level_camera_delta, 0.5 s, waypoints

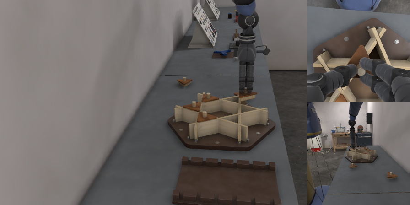R 330 526 1291, -1 100 -6, -22 -6 -97, 3, tips 0 -14 176, 15 11 178, -15 13 178. Camera 669, -3 40 92, 100 7 0

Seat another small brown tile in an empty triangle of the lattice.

R496516454499501501497t500502499i500499500m500498500
